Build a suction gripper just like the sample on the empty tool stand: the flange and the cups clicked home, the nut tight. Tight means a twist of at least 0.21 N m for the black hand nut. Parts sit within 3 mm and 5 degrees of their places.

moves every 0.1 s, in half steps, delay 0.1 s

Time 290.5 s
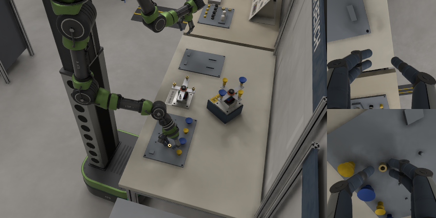C549 R507835478500600500421500561027t500478645i512521646m488521646e411755497 L538812689499600500417499556036t500527645i512474647m488474646e488748622

hold
R498502498
Rt500501500i500499500m500499500
Rt500504499i500496499m500496499
Rt500508498i500494499m500494499 L498498498
Rm500494499
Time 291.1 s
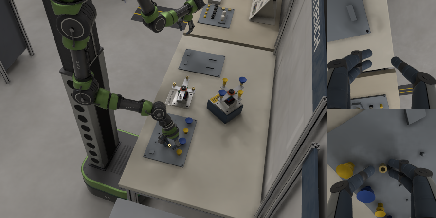C549 R507836478500600500421500561023t500480644i512520646m488520646e411755497 L538812689499600500417499556036t500527645i512474647m488474646e488748622

Rt500506499i500495499m500495499
Rt500504499i500496499m500496499
Ri500496499m500496499
Rt500503500i500497500
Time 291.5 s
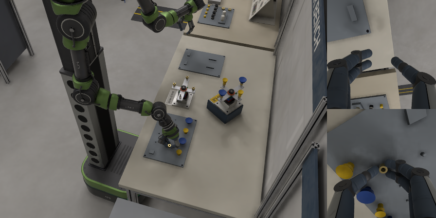C549 R507836478500600500421500561010t500487643i512514645m488514645e411755497 L538812689499600500417499556036t500527645i512474647m488474646e488748622

R498498500i500497500m500497500
hold
hold
Rt500501500
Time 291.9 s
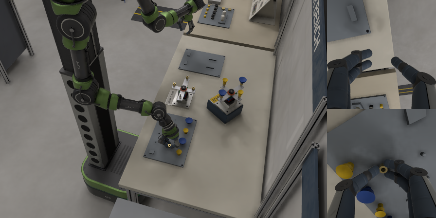C549 R507836478500600500421500561007t500488643i512512645m488512645e411755497 L538812689499600500417499556036t500527645i512474647m488474646e488748622

R498496500m500499500
R498478500
R498454504t500502499
R503428520
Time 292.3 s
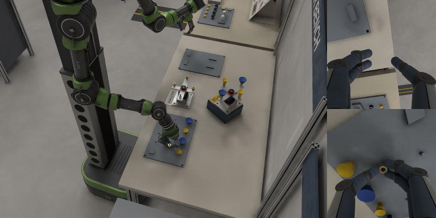C549 R508834478500600500421500561008t500488644i512512645m488512645e411755497 L538812689499600500417499556036t500527645i512474647m488474646e488748622

R507410540m500498500
R514408566t500502500i500498500
R520414589i500497500
R523426605t500503499i500497499m500497499
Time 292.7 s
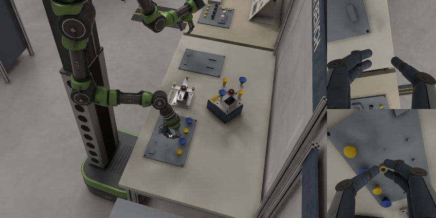C549 R510819487500600500421500561007t500488644i512512646m488512646e410754496 L538812689499600500417499556036t500527645i512474647m488474646e488748622

R527434615t500504498i500496498
R527444619
R529450623t500505499i500496499m500496499
R529456625
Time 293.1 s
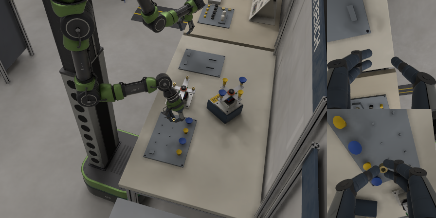C549 R514811503500600500421500561006t500489643i512512645m488511646e414755495 L538812689499600500417499556036t500527645i512474647m488474646e488748622

R529460625
R529464625t500505498i500495498m500495498
R527470621i500494498
R525476611
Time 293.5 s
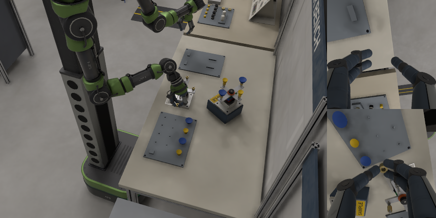C549 R520804526500600500421500561005t500489644i512512646m488511646e428755500 L538812689499600500417499556036t500527645i512474647m488474646e488748622

R521484597
R516492576
R510502556
R505508534
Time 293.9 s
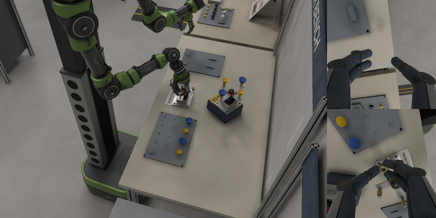C549 R523802539500600500421500561005t500489644i512511646m488511646e434754504 L538812689499600500417499556036t500527645i512474647m488474646e488748622

R502512518
hold
hold
hold
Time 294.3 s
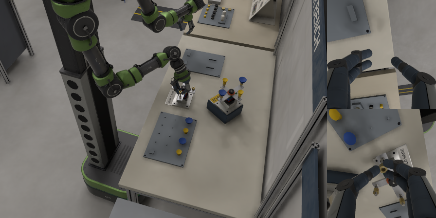C549 R524804542500600500421500561005t500489644i512511646m488511646e437753506 L538812689499600500417499556036t500527645i512474647m488474646e488748622

hold
R498500496504500502500
R498502496506500504500
R498504496
R498508498504500504500
R498514498
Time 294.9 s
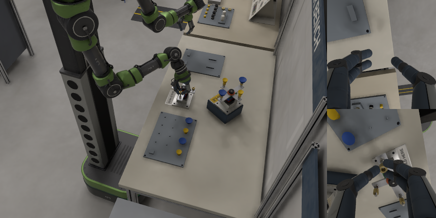C549 R524804542498600502421497561005t500489644i512511646m488511646e437753506 L538812689499600500417499556036t500527645i512474647m488474646e488748622

R498518498
R498520498
R498518498
R498516498
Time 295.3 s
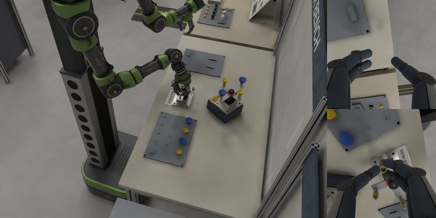C549 R524807542497600503421496561005t500489644i512511646m488511646e437753506 L538812689499600500417499556036t500527645i512474647m488474646e488748622

R498512498t500504499i500496499m500496499
Rt500501500i500499500m500499500
Rt500499500i500501500m500501500
R496500500t500498500i500502500m500502500
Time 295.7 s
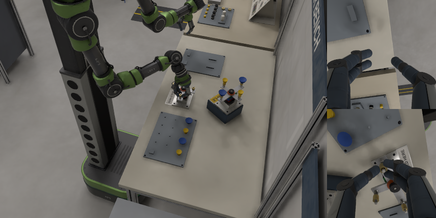C549 R524810542497600503421496561006t500489644i512512646m488511646e437753506 L538812689499600500417499556036t500527645i512474647m488474646e488748622

Rt500497500i500503500m500503500
Rt500496500i500504500m500504500
Rm500504500
Rt500496500i500503500m500504500
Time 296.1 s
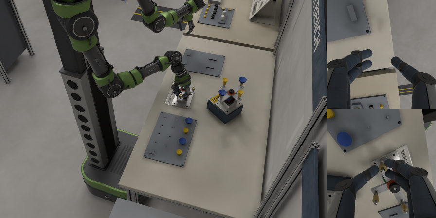C549 R524810542497600503421496561012t500486644i512515646m488514646e437753506 L538812689499600500417499556036t500527645i512474647m488474646e488748622

Rt500497501i500503500
Rt500497501
Rm500501501
hold
Rt500499500m500501500
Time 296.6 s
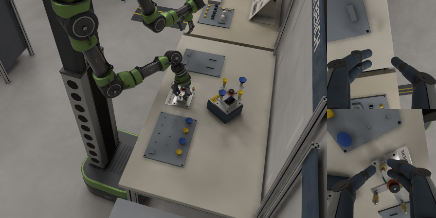C549 R524810542497600503421496561021t500480645i512519646m488519646e437753506 L538812689499600500417499556036t500527645i512474647m488474646e488748622

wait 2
R498478498500502498500t500491500i500509500m500509500
R498454496t500485500i500515500m500515500
R502424486498504498500
R509412474498504498500
R521436447498506498500
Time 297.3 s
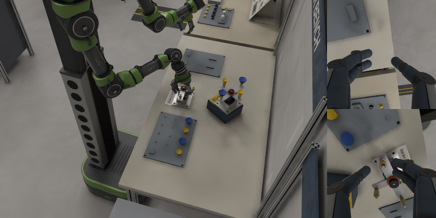C549 R524804541498600503421496562045t500468645i512530646m488530646e437753506 L538812689499600500417499556036t500527645i512474647m488474646e488748622

R532478423498506498500
R536532409498506500500
R536568411498506500500
R530590423498506498500
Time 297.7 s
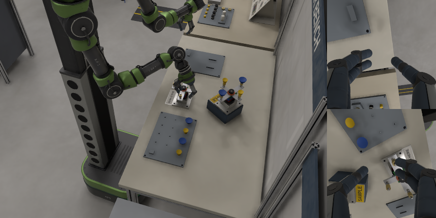C549 R528798531499600502423498564051t500465645i512534646m488534646e438753505 L538812689499600500417499556036t500527645i512474647m488474646e488748622

R526598435496506498500
R519594449
R513586460498504498500
R507570474
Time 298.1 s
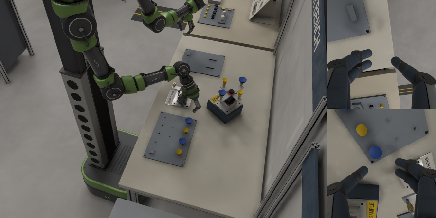C549 R533813520499600501425498567052t500465645i512534646m488534646e439753503 L538812689499600500417499556036t500527645i512474647m488474646e488748622

R502556484498502496500
R500540492
R498526496
R498514498
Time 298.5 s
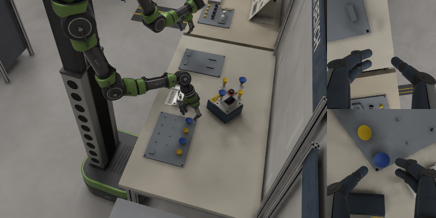C549 R535823517500600500426500568052t500465645i512534646m488534646e441753503 L538812689499600500417499556036t500527645i512474647m488474646e488748622

hold
hold
hold
R496506500502492500500
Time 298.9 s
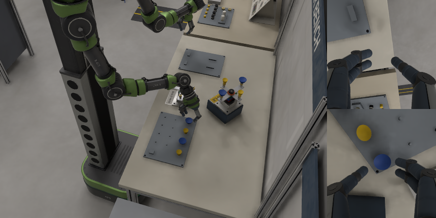C549 R535825516500600500426500568052t500465645i512534646m488534646e441753503 L538812689499600500417499556036t500527645i512474647m488474646e488748622

R496512500502484500500
R496520498500484500500
R496524498500488500500
R496526498
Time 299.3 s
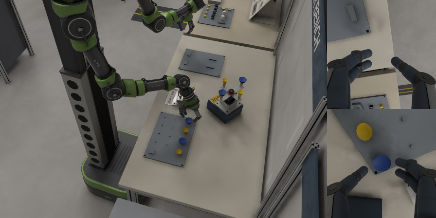C549 R535828517500600500422500562052t500465645i512534646m488534646e440753502 L538812689499600500417499556036t500527645i512474647m488474646e488748622

R498526500
R498522500
R498518498
R498512498
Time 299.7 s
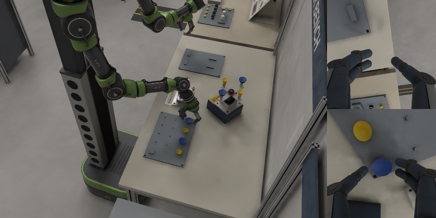C549 R535832517500600500421500561052t500465645i512534646m488534646e441753503 L538812689499600500417499556036t500527645i512474647m488474646e488748622

R496508498
hold
hold
R498500500
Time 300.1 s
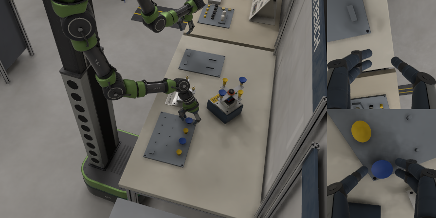C549 R535833516500600500421500561052t500465645i512534646m488534646e441753503 L538812689499600500417499556036t500527645i512474647m488474646e488748622

Rt500505500i500495500m500495500
hold
Rt500505500
Rt500505500i500496500m500495500
Rt500505500i500495500m500495500
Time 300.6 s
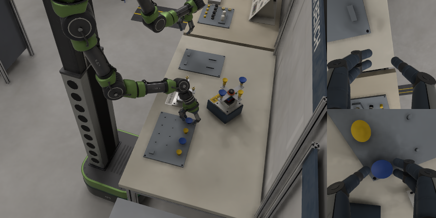C549 R535833517500600500421500561042t500470645i512529646m488529646e441753503 L538812689499600500417499556036t500527645i512474647m488474646e488748622

Rt500505500m500495500
Rt500505500i500496500m500495500
Rt500505500i500496500m500495500
Rt500501500i500501500m500499500
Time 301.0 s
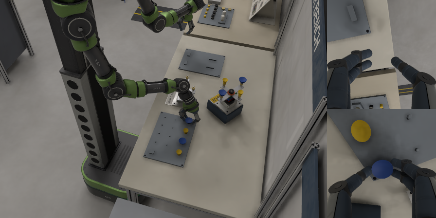C549 R535833517500600500421500561033t500475646i512525646m488524647e441753503 L538812689499600500417499556036t500527645i512474647m488474646e488748622

Rt500507498i500495499m500495499
Rt500514495i500490497m500490497
Rt500519492i500485495m500485495
Rt500517493
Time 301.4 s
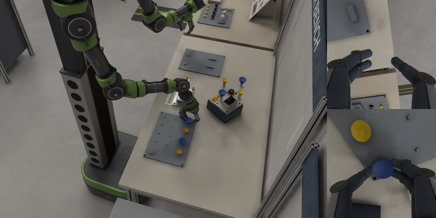C549 R535833517500600500421500561028t500478645i512524646m488523646e441753503 L538812689499600500417499556036t500527645i512474647m488474646e488748622

Rt500516494i500485495m500486495
Ri500485496
Rt500513496m500487496
hold
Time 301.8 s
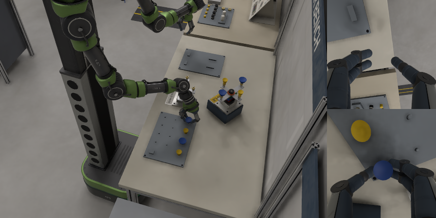C549 R535833517500600500421500561021t500482643i512521645m488520645e441753503 L538812689499600500417499556036t500527645i512474647m488474646e488748622

hold
R498476498t500514495
R498450500
R498416508
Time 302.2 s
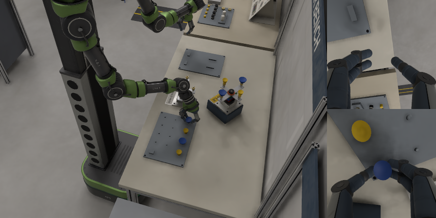C549 R535832517500600500421500561020t500482643i512519645m488518645e441753503 L538812689499600500417499556036t500527645i512474647m488474646e488748622

R496396518
R497384538
R496382558
R498394580
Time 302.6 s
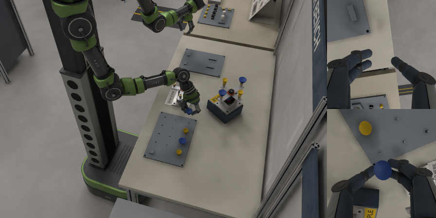C549 R535816520500600500421500561019t500483643i512519645m488518645e439753502 L538812689499600500417499556036t500527645i512474647m488474646e488748622

R497410600i500487496m500488496
R497430616
R497446626
R496462632
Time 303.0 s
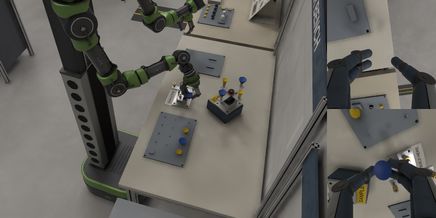C549 R535802536500600500421500561019t500483643i512519645m488518645e442752507 L538812689499600500417499556036t500527645i512474647m488474646e488748622

R496472636
R496484636
R496492632
R497500620
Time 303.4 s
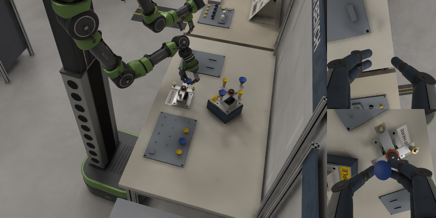C549 R535798558500600500421500561019t500483643i512519645m488518645e450748517 L538812689499600500417499556036t500527645i512474647m488474646e488748622

R497506604
R496512582
R496516560
R497518536
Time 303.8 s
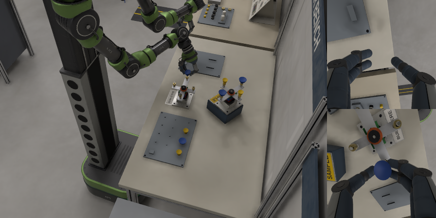C549 R535799575500600500421500561019t500483643i512519645m488518645e456743527 L538812689499600500417499556036t500527645i512474647m488474646e488748622

R498516518
hold
hold
hold
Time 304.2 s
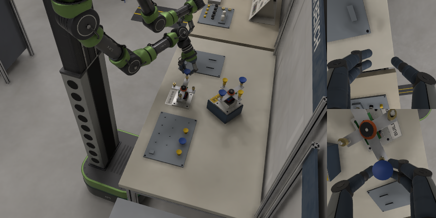C549 R535802578500600500421500561021t500482644i512520646m488519645e457741530 L538812689499600500417499556036t500527645i512474647m488474646e488748622

hold
hold
hold
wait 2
R498500498494500508500
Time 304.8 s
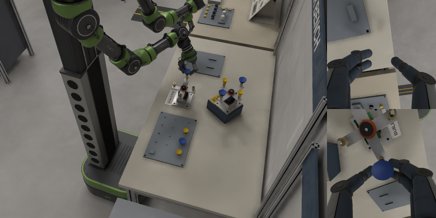C549 R535802578500600500421500561023t500480644i512521646m488519646e457741530 L538812689499600500417499556036t500527645i512474647m488474646e488748622

R500504498490500514500
R500504498
R500506498494500508500
R498506498
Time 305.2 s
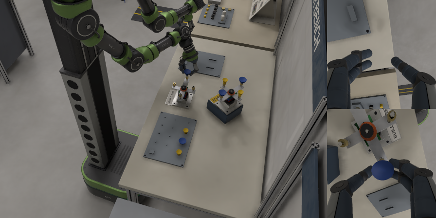C549 R535802578494600496421498561024t500480644i512521646m488519646e460738533 L538812689499600500417499556036t500527645i512474647m488474646e488748622

R496506498
R496506498
R496506498
hold
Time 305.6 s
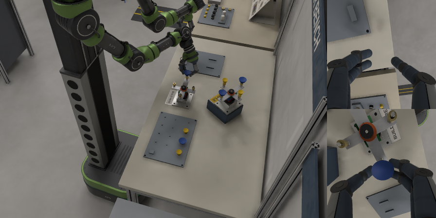C549 R535804578493600495421498561024t500480644i512521646m488519646e461738533 L538812689499600500417499556036t500527645i512474647m488474646e488748622

hold
hold
R498492500i500484494
R498486500
R498486498
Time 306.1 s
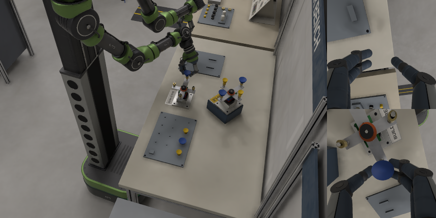C549 R535804578493600495421498561024t500480644i512521646m488519646e461738533 L538812689499600500417499556036t500527645i512474647m488474646e488748622

R496490498
hold
hold
hold
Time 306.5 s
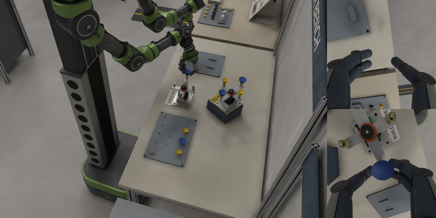C549 R535802578493600495421498561024t500480644i512521646m488519646e461738533 L538812689499600500417499556036t500527645i512474647m488474646e488748622

R498498500
R500500500502500498500
hold
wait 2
R496500498502502500500
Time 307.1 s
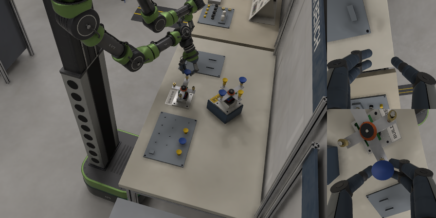C549 R535803578494600496421498561024t500480644i512521646m488519646e461738533 L538812689499600500417499556036t500527645i512474647m488474646e488748622

hold
R496502498
R496504498
R496506498
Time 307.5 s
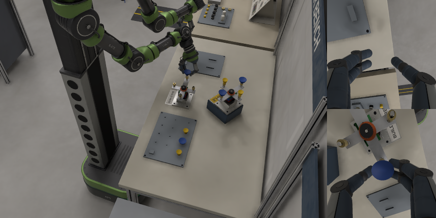C549 R535803578494600497421497562024t500480644i512521646m488519646e461738533 L538812689499600500417499556036t500527645i512474647m488474646e488748622

R496508498
R498506498
R498506498
hold
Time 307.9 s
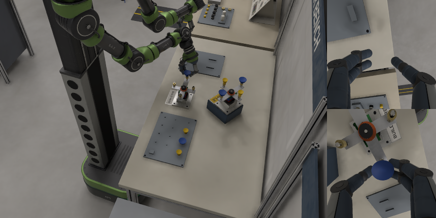C549 R535804578494600497421497562024t500480644i512521646m488519646e461738533 L538812689499600500417499556036t500527645i512474647m488474646e488748622

hold
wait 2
R496500498
R496504498t500512496i500487495m500490497
Rt500504499i500495499m500497499
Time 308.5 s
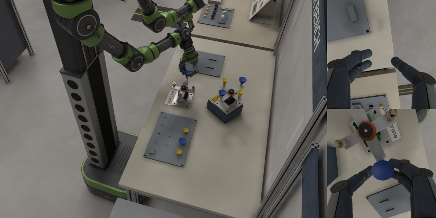C549 R535805578494600497421497562024t500480644i512522646m488519646e461738533 L538812689499600500417499556036t500527645i512474647m488474646e488748622

Rt500499500i500501500m500501500
Rt500498500i500502500m500502500
Rt500497500i500503500m500503500
Rt500496500i500504500m500504500
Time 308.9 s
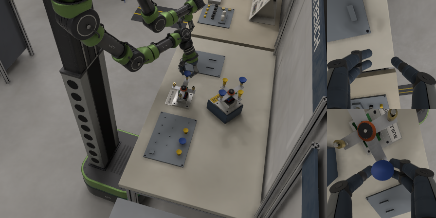C549 R535805578494600497421497562028t500477645i512523646m488521646e461738533 L538812689499600500417499556036t500527645i512474647m488474646e488748622

Rt500492500i500507500m500509500
R498498500
hold
Rt500498501m500503501
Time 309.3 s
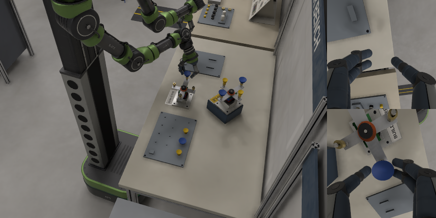C549 R535805578494600497421497562041t500470645i512529646m488528646e461738533 L538812689499600500417499556036t500527645i512474647m488474646e488748622

hold
hold
R496474496502502498500t500502500i500499500m500498500
R496448488502504498500t500508498i500494499m500493499
R495424466502508498500t500503499i500498500m500497499
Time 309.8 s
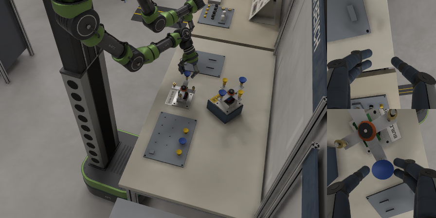C549 R535802578495600498422497562042t500471645i512530646m488529647e460739532 L538812689499600500417499556036t500527645i512474647m488474646e488748622

R492416438500510498500t500510498i500492499m500492499
R491432404500514498500t500498501i500500501m500501501
R487458380500514498500
R488488364500514498500
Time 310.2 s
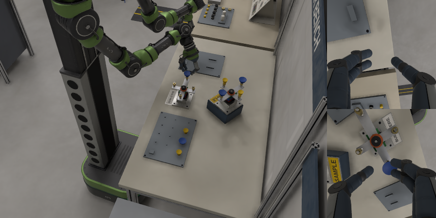C549 R534792568496600498425498566034t500475645i512526646m488526646e457742527 L538812689499600500417499556036t500527645i512474647m488474646e488748622

R486510358500514498500
R486528358500514498500i500501500
R486540362500516498500t500499500
R488548364500516498500
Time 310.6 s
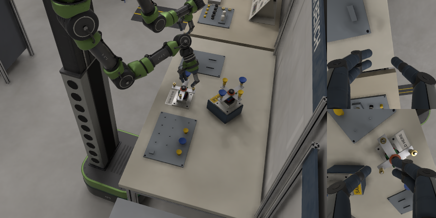C549 R533793546497600500431498572039t500472645i512527647m488528647e450748515 L538812689499600500417499556036t500527645i512474647m488474646e488748622

R488554366500516498500
R488560370500514498500
R487566372500514496500
R487570378500514496500
